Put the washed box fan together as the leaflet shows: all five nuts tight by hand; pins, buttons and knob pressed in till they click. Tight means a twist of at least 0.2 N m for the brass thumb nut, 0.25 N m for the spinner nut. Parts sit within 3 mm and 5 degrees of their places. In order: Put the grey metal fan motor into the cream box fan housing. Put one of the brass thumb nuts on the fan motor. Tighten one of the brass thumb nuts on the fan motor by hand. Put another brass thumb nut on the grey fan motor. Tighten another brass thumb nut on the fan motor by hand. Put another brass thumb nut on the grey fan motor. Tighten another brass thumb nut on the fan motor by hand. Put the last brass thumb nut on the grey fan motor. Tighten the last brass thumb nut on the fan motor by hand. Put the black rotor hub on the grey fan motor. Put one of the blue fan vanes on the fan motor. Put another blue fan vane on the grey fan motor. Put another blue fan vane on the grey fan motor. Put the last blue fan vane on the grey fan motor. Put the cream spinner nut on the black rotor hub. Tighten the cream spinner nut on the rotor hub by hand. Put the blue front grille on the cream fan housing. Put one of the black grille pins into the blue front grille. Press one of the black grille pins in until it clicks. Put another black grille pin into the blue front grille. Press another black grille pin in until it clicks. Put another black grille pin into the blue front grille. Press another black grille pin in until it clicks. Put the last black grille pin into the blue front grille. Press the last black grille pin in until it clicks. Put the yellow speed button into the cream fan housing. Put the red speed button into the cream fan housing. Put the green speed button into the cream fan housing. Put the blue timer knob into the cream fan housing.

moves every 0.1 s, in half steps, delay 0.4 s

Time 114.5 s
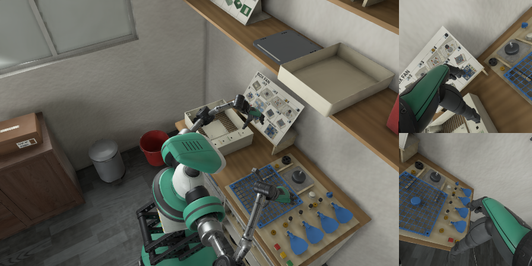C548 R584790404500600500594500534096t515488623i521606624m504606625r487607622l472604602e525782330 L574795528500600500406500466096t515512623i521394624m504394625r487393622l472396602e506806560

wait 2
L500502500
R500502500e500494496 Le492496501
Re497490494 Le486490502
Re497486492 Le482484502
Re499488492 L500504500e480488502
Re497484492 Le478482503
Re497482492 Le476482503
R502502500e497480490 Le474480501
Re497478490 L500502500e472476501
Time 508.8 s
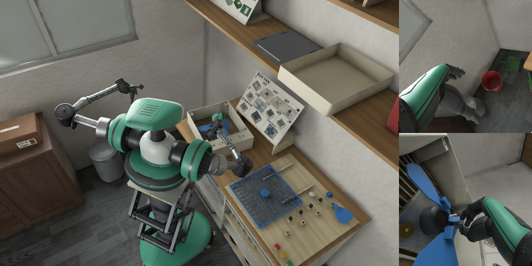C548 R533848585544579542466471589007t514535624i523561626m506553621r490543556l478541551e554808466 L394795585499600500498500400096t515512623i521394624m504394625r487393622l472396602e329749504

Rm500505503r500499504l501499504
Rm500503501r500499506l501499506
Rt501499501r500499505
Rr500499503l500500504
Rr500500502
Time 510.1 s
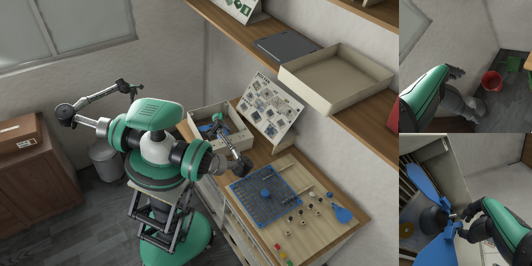C548 R533848585544579543466471589022t515528625i524565625m506566626r490540566l478539560e554807465 L394795585499600500498500400096t515512623i521394624m504394625r487393622l472396602e329749504

hold
R500496500
R500482500
R500466500498498500500
R502462502491496505500
R502468504483492510500t500501500i500499500
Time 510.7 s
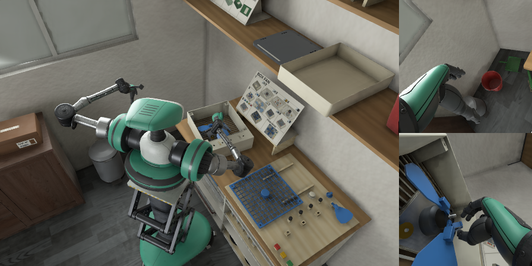C548 R533847585544579542466471589030t515524625i524569626m506569625r490540566l478539560e554807466 L394795585499600500498500400096t515512623i521394624m504394625r487393622l472396602e329749504

R503476506479488511500
R503486506477488513500m500499500
R503492506477488513500
R503492506477488513500
R503490506475490513500
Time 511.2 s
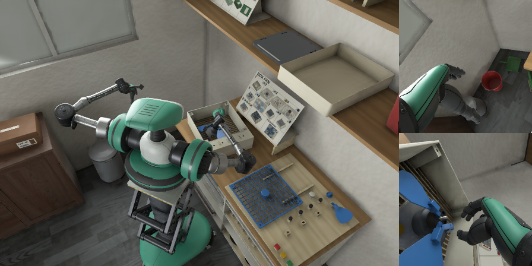C548 R534840586537586535461480590029t515525625i524569626m506569625r490540566l478539560e557800469 L394795585499600500498500400096t515512623i521394624m504394625r487393622l472396602e329749504

R503490506475492513500t500501500i500499500
R503492508475492513500
R503492508477492513500
R503492506479494511500
R500494504485494508500
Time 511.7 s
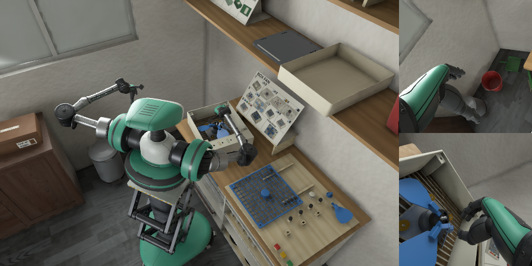C548 R534838587524595517455495589027t515526625i524568625m506568625r490540566l478539560e558792476 L394795585499600500498500400096t515512623i521394624m504394625r487393622l472396602e329749504

R498496502491496505500
R500498500
hold
hold
R502500498
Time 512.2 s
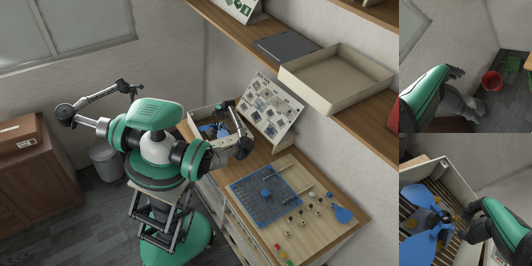C548 R534837588517599505451504587026t515526625i524567625m506568625r490540566l478539560e555789483 L394795585499600500498500400096t515512623i521394624m504394625r487393622l472396602e329749504

R502500496 B501501500
R503500494 B502503500
R503500492 B503504500
R505500491 B503505500
R506500487 B504506500
R510498483 B505507500
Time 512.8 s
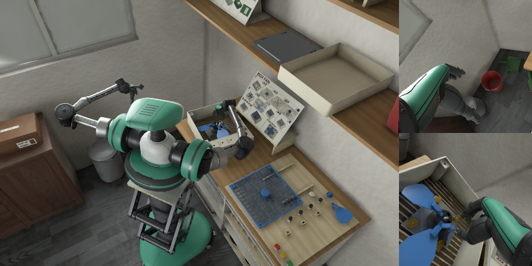C548 R535837587516599504451504587026t515526625i524568625m506568625r490540566l478539560e555789483 L394794585499600500498500400096t515512623i521394624m504394625r487393622l472396602e328749505

R510498481e514492482 B506508500
R512500480 B507510500
R511500478 B508511500
R511500476 B508511500
R513500476 B509512500
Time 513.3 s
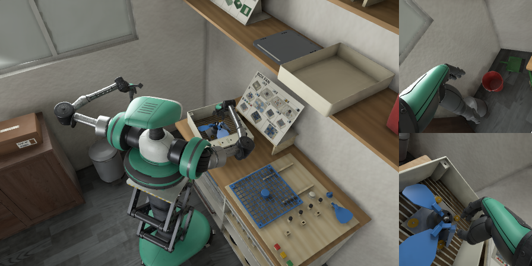C548 R535837587516599504451504587026t515526625i524568625m506568625r490540566l478539560e555789483 L391794589499600500498500400096t515512623i521394624m504394625r487393622l472396602e326749508

R517500472 B509513500
R515500472500500500500 B509513500
R515500472 B509513500
R514498470 B510513500
R516500470 B510514500
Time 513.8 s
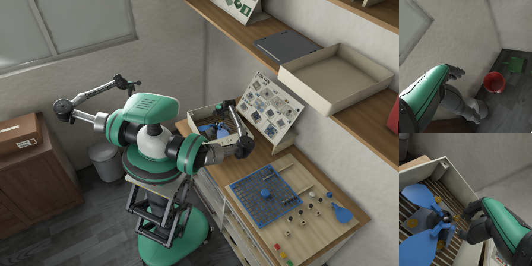C548 R535837587516599505451504587026t515526625i524568625m506568625r490540566l478539560e555788483 L388795595499600500498500400096t515512623i521394624m504394625r487393622l472396602e323749515

R517500472 B510514500
R515500472 B510513500
R514500470 B510513500
R516500470 B509513500
R513500474 B508512500
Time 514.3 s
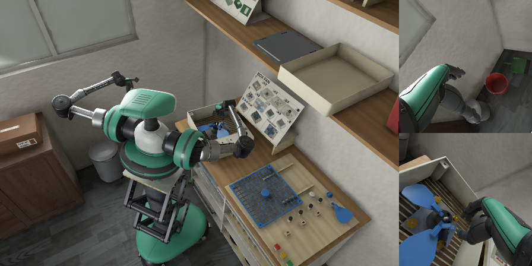C548 R535837587517599505451504587026t515526625i524567625m506568625r490540566l478539560e554788483 L383795604499600500498500400096t515512623i521394624m504394625r487393622l472396602e318749523

R511498476 B508511500
R513498476 B508511500
R511500478 B507510500
R510502481 B507509500
R510500483 B506508500
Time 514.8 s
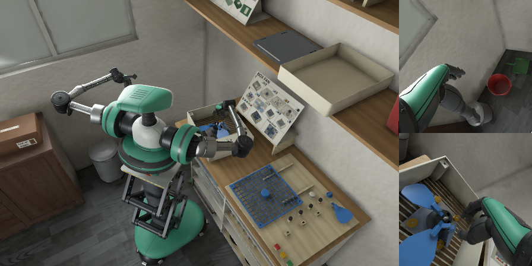C548 R534837587516599505451504587026t515526625i524567625m506568625r490540566l478539560e553787483 L379795611499600500498500400096t515512623i521394624m504394625r487393622l472396602e314749530

R508498485 B505507500
R506500487 B504506500
R507500489 B503505500
R503500494 B502503500
R502498496
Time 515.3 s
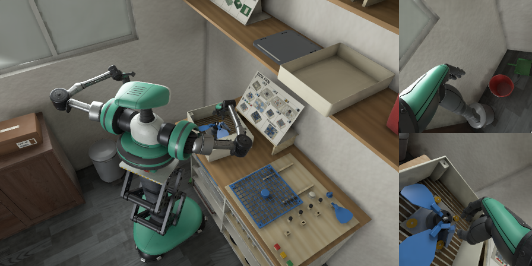C548 R534837588516599505451504587026t515526625i524567625m506568625r490540566l478539560e551786483 L377795616499600499498499400096t515512623i521394624m504394625r487393622l472396602e312749535

hold
R502500498
hold
R498500500500500498500
hold
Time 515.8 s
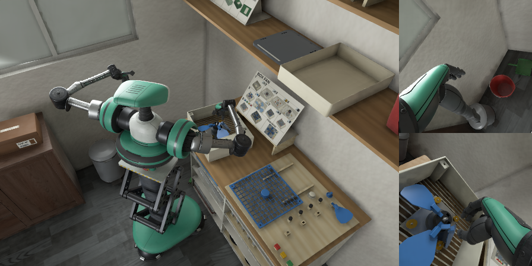C548 R534837588516599504451504587026t515526625i524567625m506568625r490540566l478539560e551785483 L376795618499600499498499400096t515512623i521394624m504394625r487393622l472396602e311749537

hold
hold
R502502502495496505500m500499500
R505506505487494510500
R507506511481492512500
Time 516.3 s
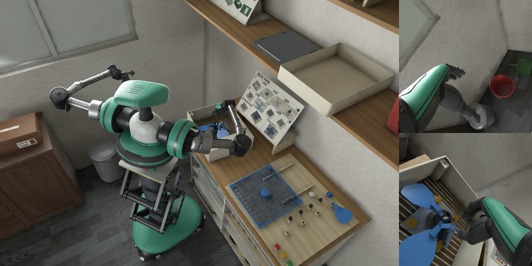C548 R534837588517598504451505587026t515526625i524567625m506568625r490540566l478539560e551785483 L376795618499600500498500400096t515512623i521394624m504394625r487393622l472396602e311749537

R507506511479490513500
R507508511479490513500
R507508511480490515500
R507508511479490513500
R507508511477490513500
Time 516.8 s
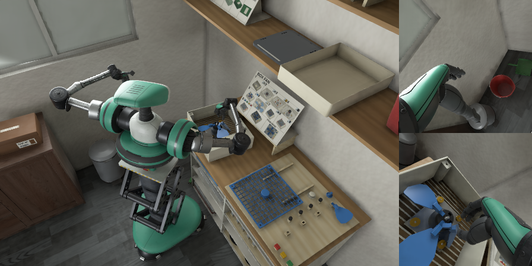C548 R535838589510599495446510584026t515526625i524567625m506567625r490540566l478539560e549786491 L376795617499600500498500400096t515512623i521394624m504394625r487393622l472396602e311749537

R505510511477492511500
R505512509477492511500
R505516507479492509500
R504520503481494508500
R502526496486496504500
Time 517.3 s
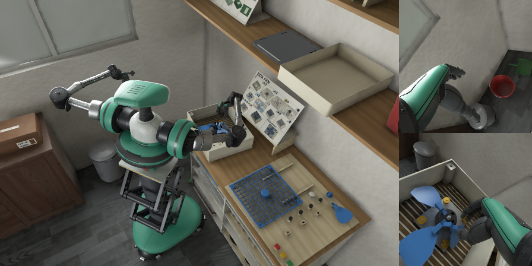C548 R537840591499597475437519575026t515526625i524567625m506567625r490540566l478539560e544787506 L376795617499600500498500400096t515512623i521394624m504394625r487393622l472396602e311749537

R499528490494498501500
R499520492
hold
hold
hold
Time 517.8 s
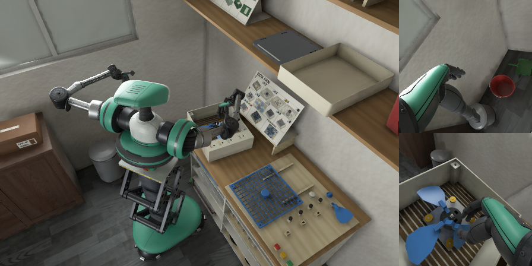C548 R537847590495591459432526568026t515526625i524567625m506567625r490540566l478539560e537788516 L376795618499600500498500400096t515512623i521394624m504394625r487393622l472396602e311749537

R502506496
R501514490498500498500
R501516490
R499514492
R500508496
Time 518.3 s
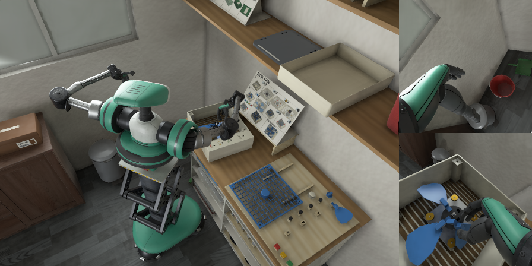C548 R538848590495591459432527568026t515526625i524567625m506567625r490540566l478539560e537788516 L376795618499600500498500400096t515512623i521394624m504394625r487393622l472396602e311749537

hold
hold
R498500500t500504500i500497500m500497500
R498502500t500504499i500498500m500499500
Rt501512497i499494499m500495499r500500498l501500498
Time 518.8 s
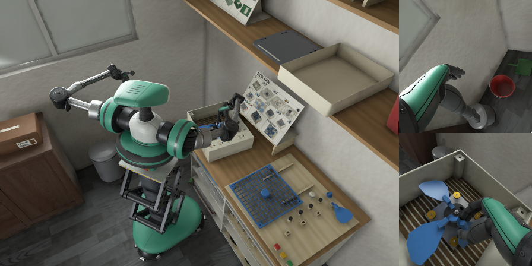C548 R538851588495591459432528568026t515526625i524567625m506567625r490540566l478539560e537789515 L376795618499600500498500400096t515512623i521394624m504394625r487393622l472396602e311749537

Rt500504500i500495500m500496500r500500501l501500500
Ri500495500m500496500r500500501
Rt499495501i500496500m500502500
Ri500495500
Rt500506498i500497499m500498499r500500499
Rt501517495i499494497m500491497r500500497l500500498
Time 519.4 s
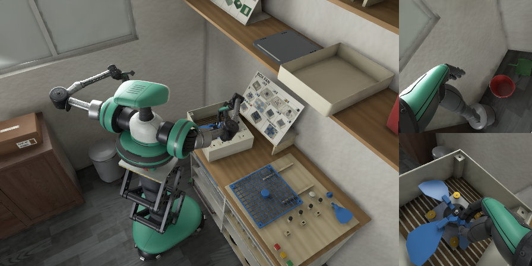C548 R537851588495591459432528568013t516533624i524561625m506562625r490540566l479539560e537790515 L376795618499600500498500400096t515512623i521394624m504394625r487393622l472396602e311749537

Rt502525492i498490496m500488496
Rt503522492i497487495m500490496r500500497l501500497
Rr500500497
R500498500i497486495m499489496r500500497l501500498
R500484500m499490496r500500497l500500498
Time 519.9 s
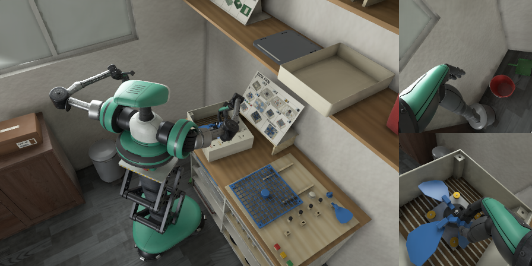C548 R538851588495591459432528568009t515536623i524559625m506560624r490540564l479539558e537790515 L376795618499600500498500400096t515512623i521394624m504394625r487393622l472396602e311749537

R500472500504502498500r500500497l500500498
R502474500509504495500
R502482498515506490500t503522491r500501497l500501498
R500488498517506488500e526494452
R498492498519506488500
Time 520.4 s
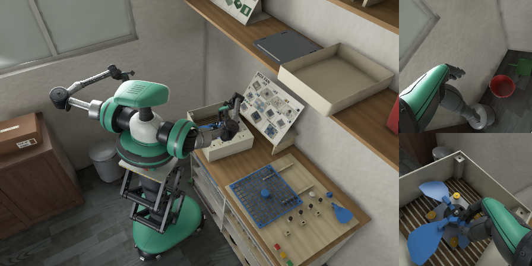C548 R537848588496591460433527569008t515535624i523558625m506559624r490540560l479540555e539789514 L376795618499600500498500400096t515512623i521394624m504394625r487393622l472396602e311749537

R498494498519508488500r499501499l500501498
R498494498519508488500
R500494498518508486500
R500494498516508486500r500502499
R498494498516508486500
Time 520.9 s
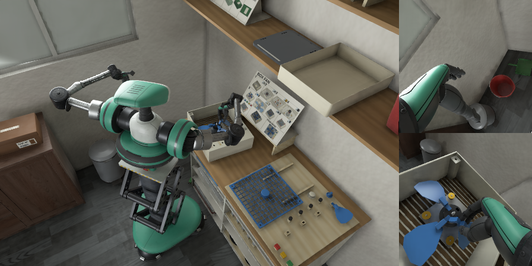C548 R538845589505597476440522577008t515535624i523559625m506559624r490541557l478541552e545788502 L376795618499600500498500400096t515512623i521394624m504394625r487393622l472396602e311749537

R498494500516508484500
R498496500516508484500
R498496500518510484500
R498496498518510484500
R496498498518508484500
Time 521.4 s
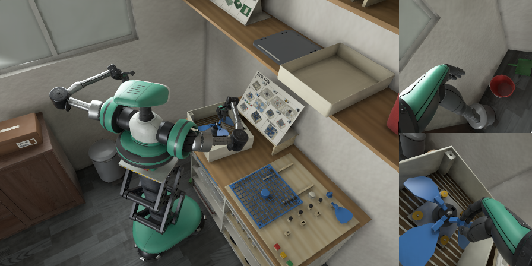C548 R538844589516598489448518583008t515535624i523559625m506559624r490543556l478541551e548787493 L376795618499600500498500400096t515512623i521394624m504394625r487393622l472396602e311749537

R496502498518508484500
R496502498518508484500
R496504498518508486500
R496504498518508486500
R494504497518508484500i499487495m499490495
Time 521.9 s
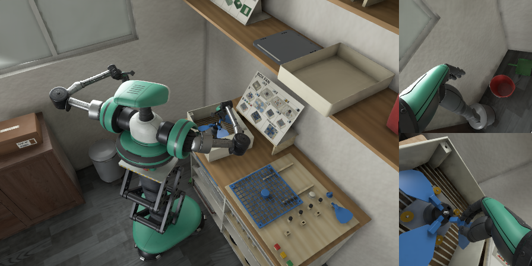C548 R538844589532595505458509590008t515535624i523559625m506559624r490543556l478541551e550787485 L376795618499600500498500400096t515512623i521394624m504394625r487393622l472396602e311749537

R494502499518508482500
R496502498516508484500
R496502498513506488500
hold
hold
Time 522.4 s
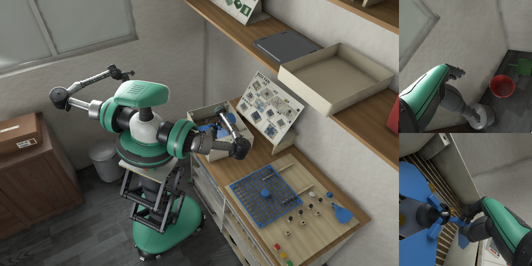C548 R536844590546587518465499594008t515535624i524558625m505559624r490543556l478541551e550789480 L376795618499600500498500400096t515512623i521394624m504394625r487393622l472396602e311749537

hold
R498506500504500500500
R494510499506500499500
R496508498
hold
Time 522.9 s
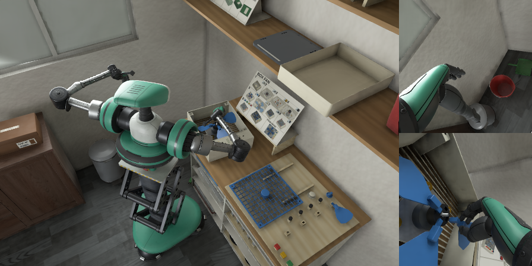C548 R536845590550584520467497594008t515535624i525558625m505559624r490543556l478541551e549791479 L376795618499600500498500400096t515512623i521394624m504394625r487393622l472396602e311749537

R500500500
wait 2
R500500498
R500502498
hold
R500502500
R500504500t503521492m500489494
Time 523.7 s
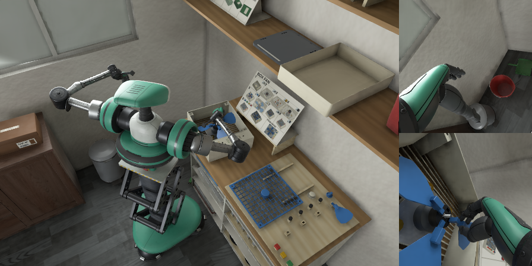C548 R535846589550584523467494594008t515535624i525558625m505559624r490543556l478541551e549792478 L376795618499600500498500400096t515512623i521394624m504394625r487393622l472396602e311749537

R500506500
hold
R500504500
R500504500
R500506500
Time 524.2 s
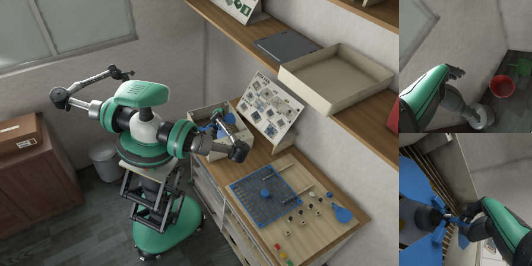C548 R535847589550584523467494594008t515535624i525558625m506559624r490543556l478541551e549792478 L376795618499600500498500400096t515512623i521394624m504394625r487393622l472396602e311749537

R500508500
R500508498
R500508500
R500508500
R500508500
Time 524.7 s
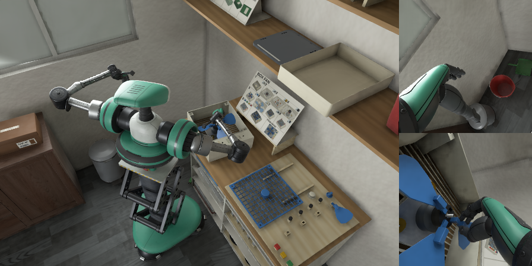C548 R536849589550584523467494594008t515535624i525558625m506559624r490543556l478541551e549793478 L376795618499600500498500400096t515512623i521394624m504394625r487393622l472396602e311749537

R500508500
R500508500e502496502
R498506500
R500502500
hold
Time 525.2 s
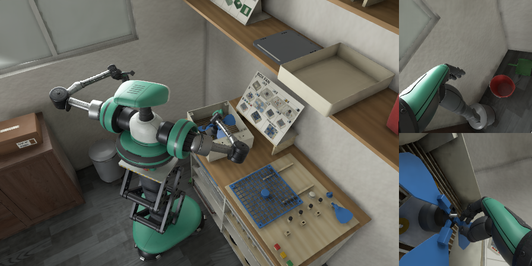C548 R536851589550584523467494594008t515535624i525558625m506559624r490543556l478541551e548794478 L376795618499600500498500400096t515512623i521394624m504394625r487393622l472396602e311749537

R500502498
hold
hold
R500500500
hold
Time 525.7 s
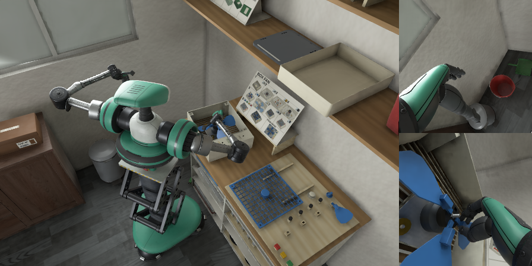C548 R535852589550584523467494594008t515535624i525558625m506559624r490543556l478541551e548793479 L376795618499600500498500400096t515512623i521394624m504394625r487393622l472396602e311749537

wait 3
Rt504521492
Rt503513496i498492497m500493497
Rt500502500i500499500m500499500
Rt500499500i500501500m500501500
Rt500499500i500502500m500502500
Rt500499499m500502499
R500498500t500498500i500502500m500502500
R500498500t500495500i500507500m500505500r500498502l500499501
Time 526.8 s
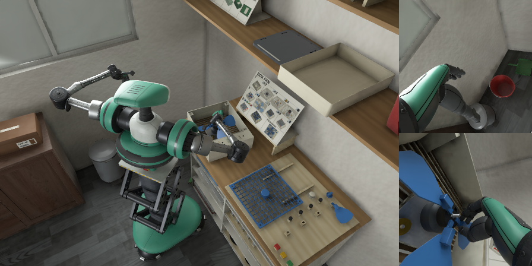C548 R535852589550584523467494594011t515533624i525559626m506560625r490543556l478541551e548793479 L376795618499600500498500400096t515512623i521394624m504394625r487393622l472396602e311749537

Ri500506500m500505501r500499504l500499503
Ri499503500m500503501r500497504l501498506
Rr500499506
Rr500500504l500500503
Rr500500504l500500503
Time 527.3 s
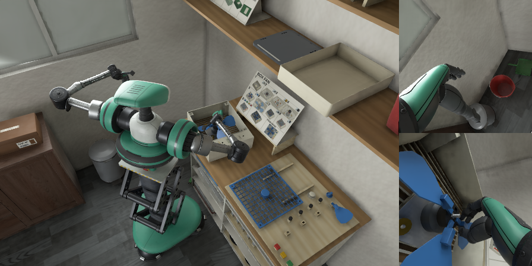C548 R535852589550584523467494594020t515530624i525565625m506565624r490542557l478541551e548793479 L376795618499600500498500400096t515512623i521394624m504394625r487393622l472396602e311749537

R500492500l500500502
R500474500r500500502
R500456500497498504500t500498500i500502500m500501500l501500501
R502444500490498517500r500500501
R506438501486498532500t500497500i500503500m500503500
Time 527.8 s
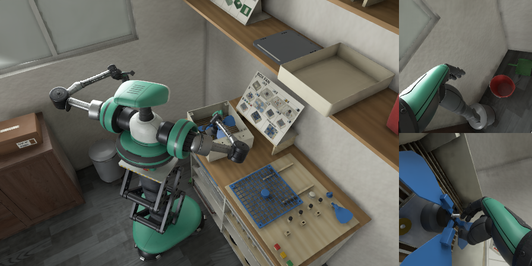C548 R535852589550584523467494594023t515528624i524566625m506566625r490540564l478539558e549793479 L376795618499600500498500400096t515512623i521394624m504394625r487393622l472396602e311749537

R506444501481498543500
R506452501479498545500t500497500i500503500m500503500
R506458503479498545500i500502500
R504462503483498540500m500502500
R502472502487498530500
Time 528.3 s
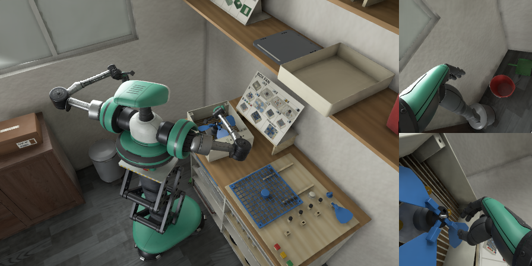C548 R536838589532594514467497594029t515525624i524569625m506569625r490540566l479539560e551785479 L376795618499600500498500400096t515512623i521394624m504394625r487393622l472396602e311749537

R500484502490500519500
R500492500
R500496500
hold
hold
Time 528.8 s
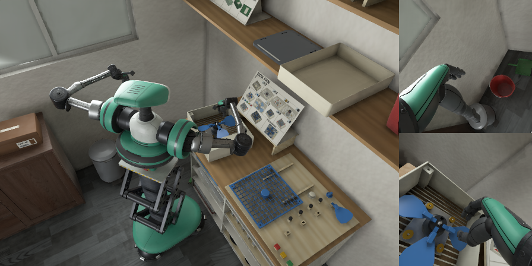C548 R536831589503600501466500594033t514523624i524571626m506571625r490540566l479539560e551783484 L376795618499600500498500400096t515512623i521394624m504394625r487393622l472396602e311749537

B499499500
B497496500
B494491500
B490485500
B486480500
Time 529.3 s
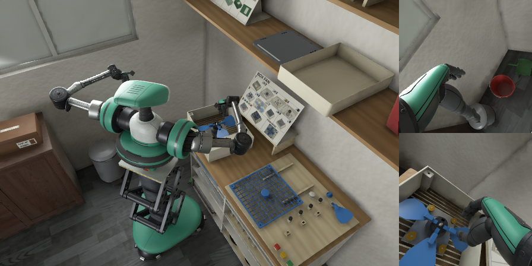C548 R536830589501600500466500594033t514523624i524571626m506572625r490540566l479539560e551783484 L376795618499600500498500400096t515512623i521394624m504394625r487393622l472396602e311749537

B482475500
B479471499
B477467499
B474463500
R502500498500500502500 B472460500
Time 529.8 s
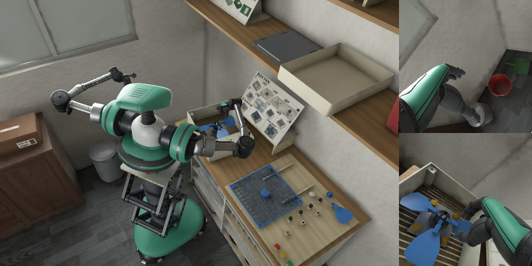C548 R542830578501600500466501594033t514523624i524571626m506572625r490540566l479539560e557783475 L382795607499600499498499400096t515512623i521394624m504394625r487393622l472396602e316749527

B471458499
B470457499
B469456500
B469457500
B470458500
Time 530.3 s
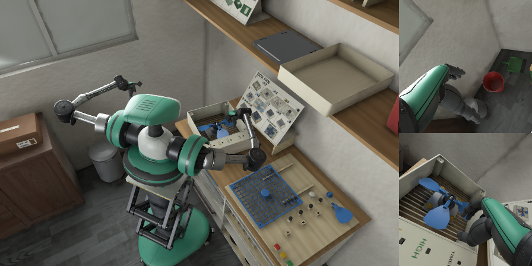C548 R553830558500600500467500594033t514523624i524571626m506572625r490540566l479539560e568783453 L394795587499600500498500400096t515512623i521394624m504394625r487393622l472396602e328749506

B472459499
B473461499
B475465500
B478468500
B481472500
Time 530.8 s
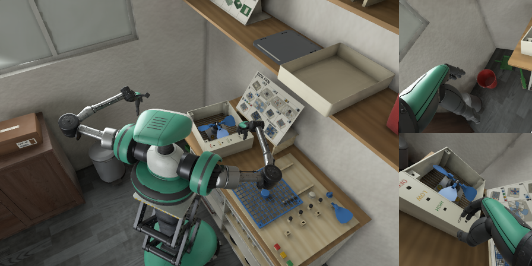C548 R568830531500600500467500594033t514523624i524571626m506572625r490540566l479539560e582783428 L409794560499600500498500400096t515512623i521394624m504394625r487393622l472396602e342749482

B483477500
B487482500
B491487499
R498500504 B495493500
hold
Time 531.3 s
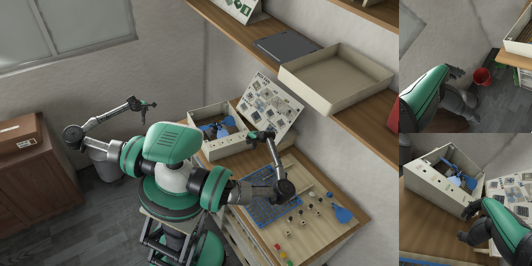C548 R577830515500600500467500594033t514523624i524571626m506572625r490540566l479539560e592783411 L418794544499600500498500400096t515512623i521394624m504394625r487393622l472396602e351749465

hold
hold
hold
hold
hold
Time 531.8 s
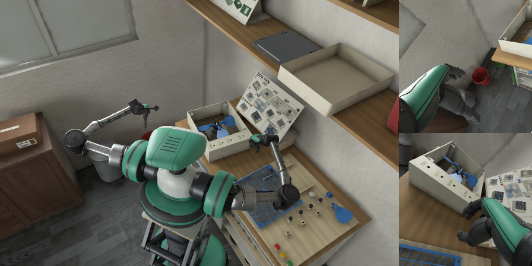C548 R579830512500600500467500594033t514523624i524571626m506572625r490540566l479539560e594783407 L419795541499600500498500400096t515512623i521394624m504394625r487393622l472396602e354749461

hold
hold
R517500488500506498500
R539498471502514496500m500499500
R561498454501524494500
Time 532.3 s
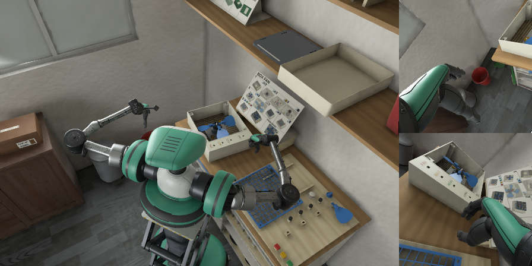C548 R579830512500600500467500594033t514523624i524571626m506572625r490540566l479539560e594783407 L419795541499600500498500400096t515512623i521394624m504394625r487393622l472396602e354749461

R578498442501530492500i500499500m501500500
R589498435501534492500t501500500m500499500
R596496432503538490500m500499500
R598498430501538490500t501504499i500498499m500498499r500500499l500500499
R598498428499538490500t500501500i500499500m500499500r499500500l499500500
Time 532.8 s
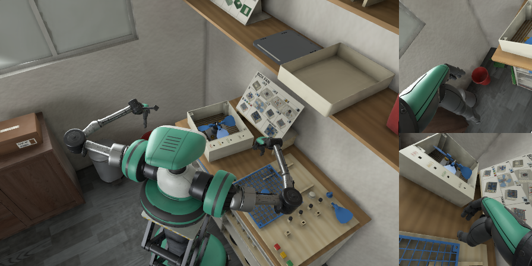C548 R591830504504600500482501598033t514523624i524571625m506571625r490540566l479539560e595780397 L419795541499600500498500400096t515512623i521394624m504394625r487393622l472396602e354749461

R598498430497538490500t500503500i500498500m500499500r500500499l499500500
R598498430497538488500t500500501i500500501r500500501l500500501
R598498432497538488500t500502500i500499500m500499500r501500500l501500500
R598498432497538490500t500499500m500501500r500500501
R598498432495538491500i500500499m500500501
